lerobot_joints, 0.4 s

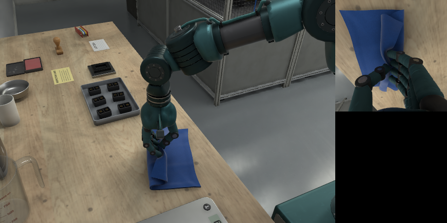R joints -53 29 94 -1 56 -17, 369 469 956, 1 3 -100, 32 95 3, 0, tips 0 -12 143, 35 0 145, 12 6 147, -12 6 147, -35 0 145. Camera -203 691 1531, 73 -32 -60, -40 -92 0
{"j1.pos": -53.0, "j2.pos": 29.2, "j3.pos": 93.7, "j4.pos": -1.0, "j5.pos": 55.7, "j6.pos": -17.2, "grip.pos": 0, "thumb_x.pos": 0.0, "thumb_y.pos": -11.5, "thumb_z.pos": 143.4, "index_x.pos": 34.5, "index_y.pos": 0.0, "index_z.pos": 144.9, "middle_x.pos": 11.5, "middle_y.pos": 6.4, "middle_z.pos": 147.3, "ring_x.pos": -11.5, "ring_y.pos": 5.5, "ring_z.pos": 147.0, "little_x.pos": -34.5, "little_y.pos": 0.2, "little_z.pos": 145.1}

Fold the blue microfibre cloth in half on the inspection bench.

{"j1.pos": -51.5, "j2.pos": 25.4, "j3.pos": 103.9, "j4.pos": -0.9, "j5.pos": 48.9, "j6.pos": -18.9, "grip.pos": 0, "thumb_x.pos": 0.0, "thumb_y.pos": -5.2, "thumb_z.pos": 141.0, "index_x.pos": 34.5, "index_y.pos": 0.4, "index_z.pos": 144.6, "middle_x.pos": 11.5, "middle_y.pos": 0.4, "middle_z.pos": 144.7, "ring_x.pos": -11.5, "ring_y.pos": 0.8, "ring_z.pos": 145.0, "little_x.pos": -34.5, "little_y.pos": -0.5, "little_z.pos": 144.6}
